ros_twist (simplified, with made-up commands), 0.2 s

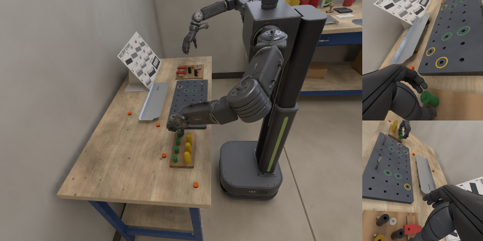R 421 -344 1036, 0 0 -100, 58 82 0, 81, tips 13 -10 103, 18 89 104, 3 90 105, -11 90 102, -24 88 86. L 448 292 901, -1 0 -100, -70 71 0, 35, tips 13 -16 105, 20 -63 105, 5 -63 105, -8 -34 56, -18 -33 50. Base. Camera 284 941 1593, 16 -72 -68, -99 -11 -11

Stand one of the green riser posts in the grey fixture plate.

right_twist: {linear: {x: 0.000, y: 0.000, z: 0.000}, angular: {x: 0.00, y: 0.00, z: 0.00}}
right_gripper: {position: 0.081}
right_thumb: {thumb_x: 0.000, thumb_y: 0.000, thumb_z: 0.000}
right_index: {index_x: 0.000, index_y: 0.000, index_z: 0.000}
right_middle: {middle_x: 0.000, middle_y: 0.000, middle_z: 0.000}
right_ring: {ring_x: 0.000, ring_y: 0.000, ring_z: 0.000}
right_little: {little_x: 0.000, little_y: 0.000, little_z: 0.000}
left_twist: {linear: {x: 0.000, y: -0.002, z: -0.004}, angular: {x: 0.00, y: 0.00, z: 0.00}}
left_gripper: {position: 0.035}
left_thumb: {thumb_x: 0.000, thumb_y: 0.000, thumb_z: 0.000}
left_index: {index_x: 0.000, index_y: 0.000, index_z: 0.000}
left_middle: {middle_x: 0.000, middle_y: 0.000, middle_z: 0.000}
left_ring: {ring_x: 0.000, ring_y: 0.000, ring_z: 0.000}
left_little: {little_x: 0.000, little_y: 0.000, little_z: 0.000}
cmd_vel: {linear: {x: 0.000, y: 0.000}, angular: {z: 0.00}}
